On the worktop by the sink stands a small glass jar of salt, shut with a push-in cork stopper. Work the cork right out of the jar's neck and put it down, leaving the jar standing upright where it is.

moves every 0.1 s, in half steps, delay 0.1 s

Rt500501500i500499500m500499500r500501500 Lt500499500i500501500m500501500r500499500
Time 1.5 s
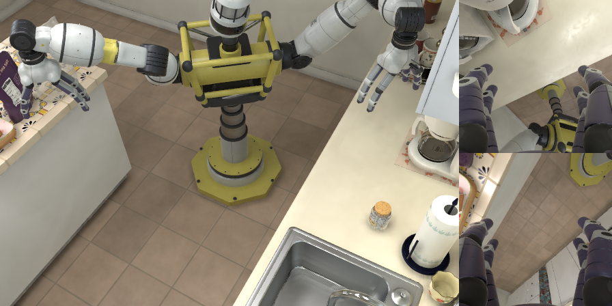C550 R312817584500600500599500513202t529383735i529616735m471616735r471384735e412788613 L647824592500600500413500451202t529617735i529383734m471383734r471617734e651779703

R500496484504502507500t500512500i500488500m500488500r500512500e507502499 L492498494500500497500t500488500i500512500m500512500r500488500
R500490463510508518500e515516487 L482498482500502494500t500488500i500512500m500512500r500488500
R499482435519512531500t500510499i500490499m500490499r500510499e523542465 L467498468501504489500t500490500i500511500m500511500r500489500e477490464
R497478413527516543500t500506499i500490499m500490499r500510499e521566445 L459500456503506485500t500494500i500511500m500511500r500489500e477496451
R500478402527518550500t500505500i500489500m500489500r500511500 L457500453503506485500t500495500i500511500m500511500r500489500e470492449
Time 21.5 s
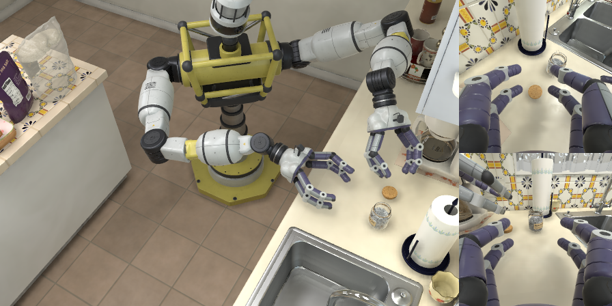C550 R586858502581511442442500419121t529427735i529573735m471573734r471427735e406875575 L640845510513562423401500484068t529547735i529453734m471453735r471547734e674812682

hold
hold
hold
hold
hold
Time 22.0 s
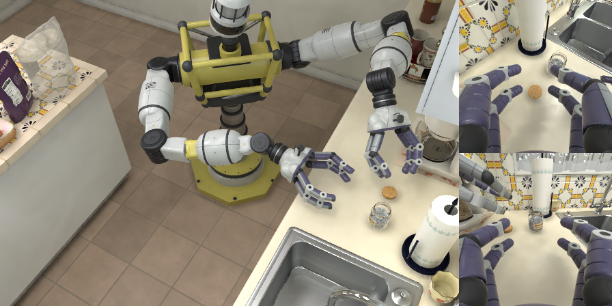C550 R586858502581511442442500419121t529427735i529573735m471573734r471427735e406875575 L640845510513562423401500484068t529547735i529453734m471453735r471547734e674812682

hold
hold
hold
hold
hold
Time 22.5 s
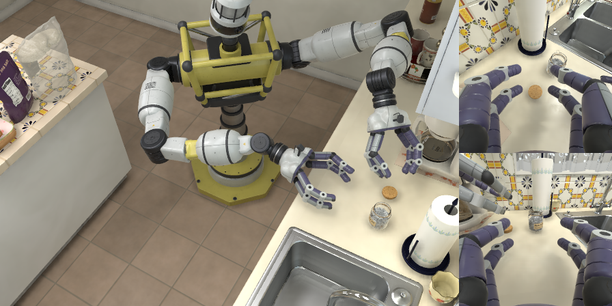C550 R586858502581511442442500419121t529427735i529573735m471573734r471427735e406875575 L640845510513562423401500484068t529547735i529453734m471453735r471547734e674812682

done
